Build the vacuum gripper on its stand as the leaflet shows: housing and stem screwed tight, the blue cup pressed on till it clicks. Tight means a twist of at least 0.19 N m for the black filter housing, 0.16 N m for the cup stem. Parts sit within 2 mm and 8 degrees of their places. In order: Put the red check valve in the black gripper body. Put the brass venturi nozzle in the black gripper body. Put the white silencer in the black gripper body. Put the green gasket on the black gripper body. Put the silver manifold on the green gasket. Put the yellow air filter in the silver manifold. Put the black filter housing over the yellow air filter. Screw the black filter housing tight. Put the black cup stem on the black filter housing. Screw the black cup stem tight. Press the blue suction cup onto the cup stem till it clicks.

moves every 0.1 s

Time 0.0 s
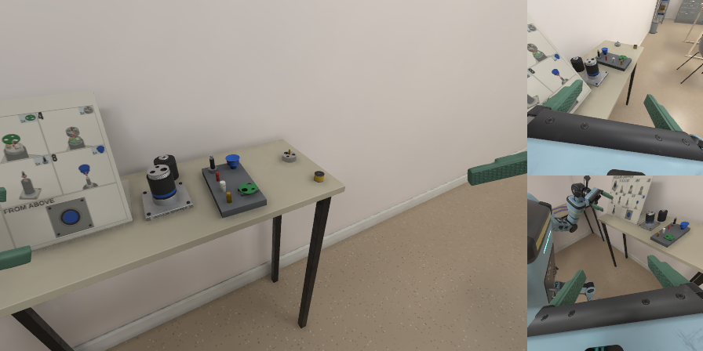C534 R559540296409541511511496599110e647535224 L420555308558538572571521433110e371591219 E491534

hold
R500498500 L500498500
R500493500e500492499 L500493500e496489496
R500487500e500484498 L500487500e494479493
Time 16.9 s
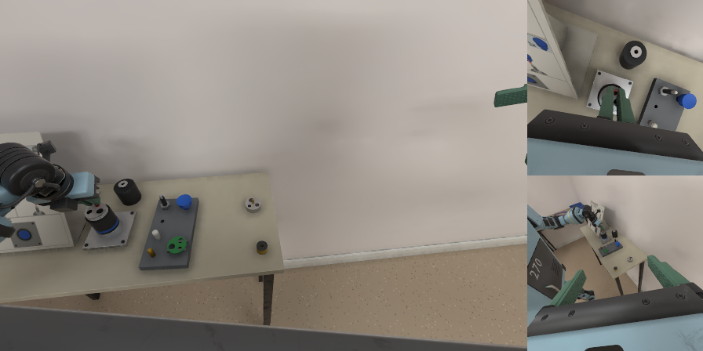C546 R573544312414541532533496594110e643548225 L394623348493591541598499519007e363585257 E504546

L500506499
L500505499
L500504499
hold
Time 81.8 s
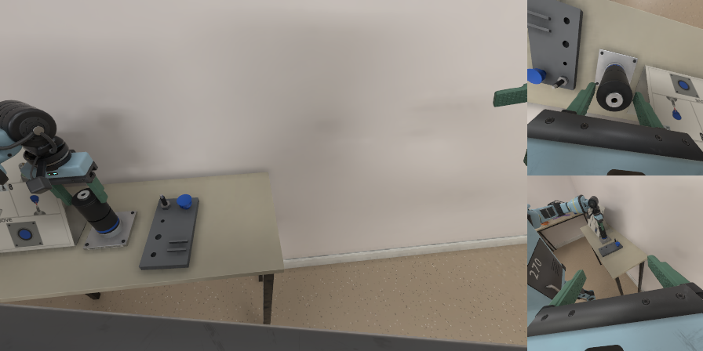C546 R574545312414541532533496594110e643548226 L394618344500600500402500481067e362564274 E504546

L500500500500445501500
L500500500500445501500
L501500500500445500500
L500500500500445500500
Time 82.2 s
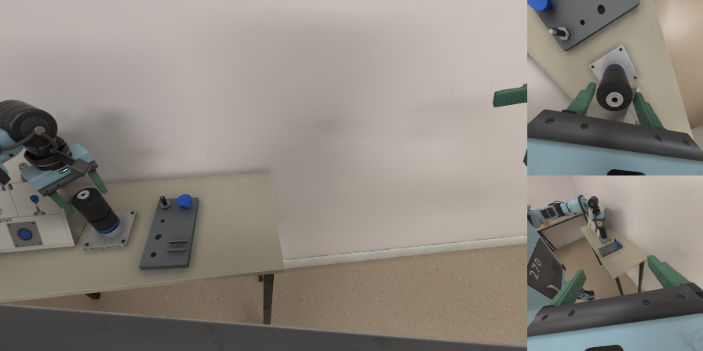C546 R574545312414541532533496594110e643548226 L394618344500600500447500415067e363565274 E504546

L500500500500445500500
L500500500500445500500
L500500500500445500500
L500501500500445501500
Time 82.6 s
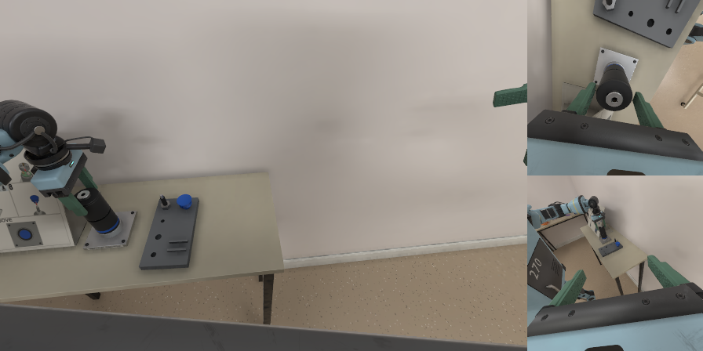C546 R574545312414541532533496594110e643548226 L394618344500600500525499403067e363566274 E504546

L500500500500445501500e499498500
L500500500500445500500
L499499500501445500500
L500500500500445500500
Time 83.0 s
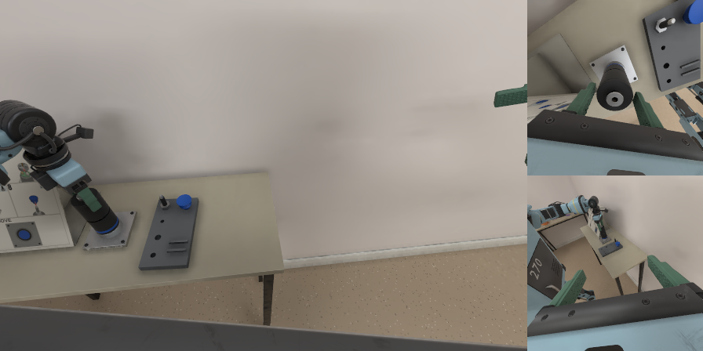C546 R573544312414541532533496594110e643548225 L394618344500600500588500453067e362565273 E504546

L500500500500445500500
L500500500500445500500
L500500500500445501500
L500500500500446501500
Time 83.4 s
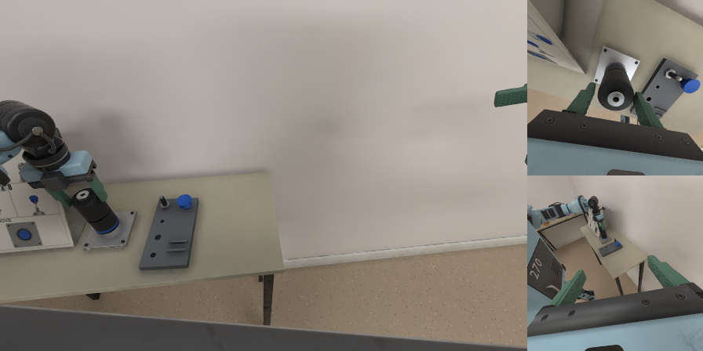C546 R573544312414541532533496594110e643548225 L394618344500600500595500532067e363566273 E504546

L500500500500446500500
L500500500500445500500
L500500500500445500500
L500500500500445500500
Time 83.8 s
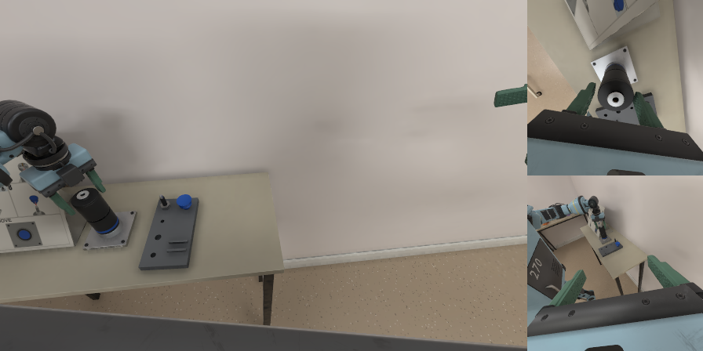C546 R574544312414541532533496594110e643548225 L394618344500600500542500591067e363568273 E504546

L500500500500445500500
L501500500500445500500
L501501500500445500500
L500500500500445500500
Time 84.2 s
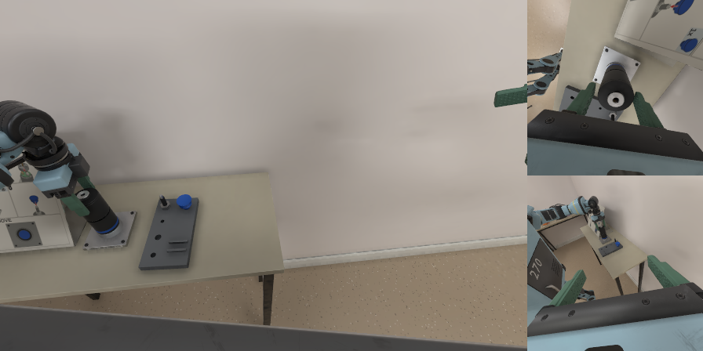C546 R573544312414541532533496594110e643548225 L394618344500600500462500593067e363569273 E504546

L500500500499457500500e501499501
L500500500499479500500
hold
hold
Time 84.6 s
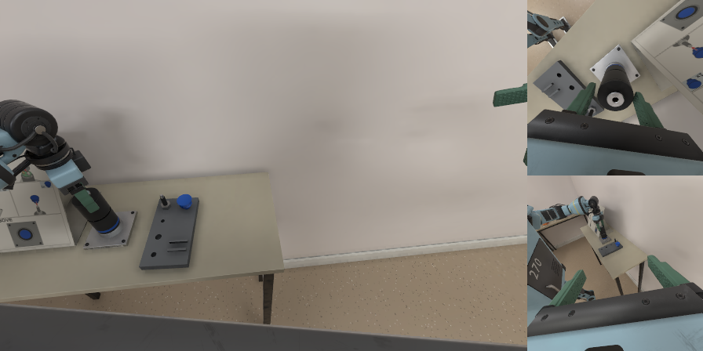C546 R571542318414541531533496594110e641546232 L392616348500600500429501571067e362567277 E504546

hold
L500500500500500500460
L500500500500500500460
L500500500500500500460
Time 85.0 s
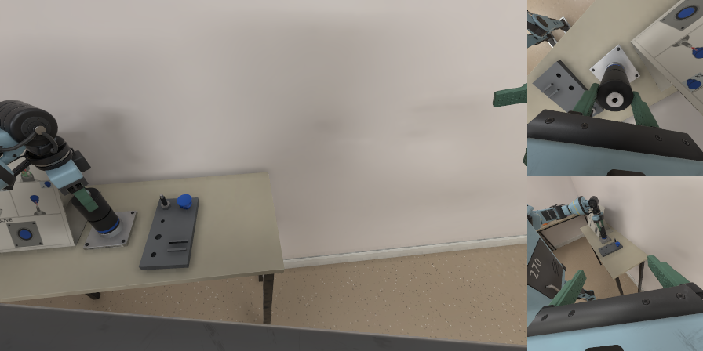C546 R573545312414541532533496594110e643548226 L394618344500600500430500571057e364569273 E504546

L500500499500500500490
L500500499500513500490
L500500499500534500490
L500500499500549500500
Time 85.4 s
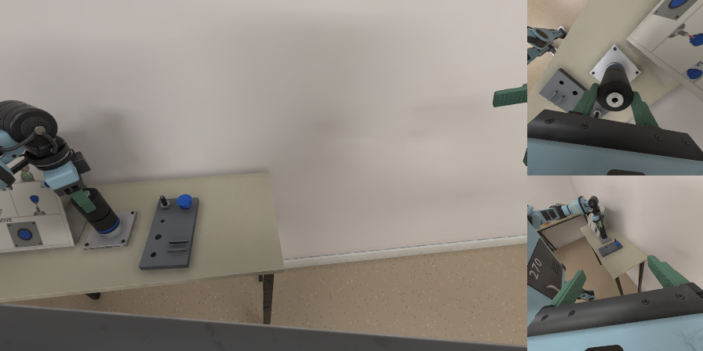C546 R574545312414541532533496594110e643548226 L394618344500600500448500585057e364569273 E504546

L500500499500555500500
L500500499500556499500
L501500499500556499500
L501500499500555499500
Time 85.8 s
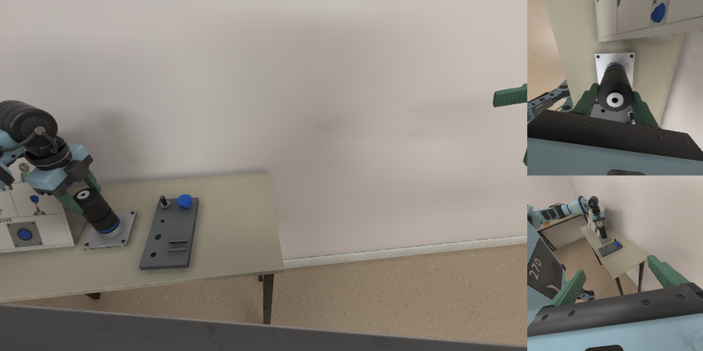C546 R574545312414541532533496594110e643548226 L394618344500600500526500597057e363568273 E504546

L500500499500555499500
L500500499500556499500
L500500499499556499500
L500500499499556499500
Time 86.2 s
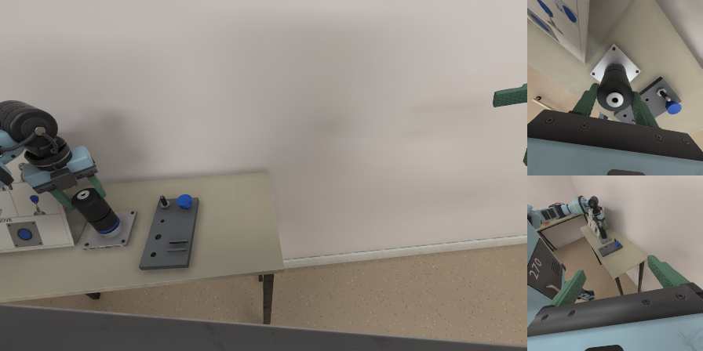C546 R574545312414541532533496594110e643548226 L394618344500600500588500548057e363567273 E504546

L500500498499555500500
L500500498499555500500
L500500498499555500500
L500500498499555500500
